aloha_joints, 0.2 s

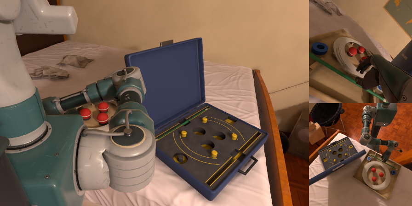R joints 88 2 -106 102 44 -104 125, 506 99 83, 21 -10 -97, 89 -40 23, 15, tips 15 32 124, 24 62 125, 6 62 125, -10 40 66, -21 39 59. Torso joints 583. Base. Camera -210 -179 648, 84 -9 -53, -9 -100 4
[1.540, 0.043, -1.857, 1.778, 0.766, -1.823, 2.185, 0.16, 0.015, 0.032, 0.124, 0.024, 0.062, 0.125, 0.006, 0.062, 0.125, -0.010, 0.040, 0.066, -0.021, 0.039, 0.059, 0.583, 0.000, 0.000, 0.000]

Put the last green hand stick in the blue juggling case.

[1.515, 0.020, -1.878, 1.748, 0.739, -1.823, 2.203, 0.16, 0.015, 0.032, 0.124, 0.024, 0.062, 0.125, 0.006, 0.061, 0.125, -0.010, 0.040, 0.066, -0.021, 0.039, 0.058, 0.583, 0.000, 0.000, 0.000]
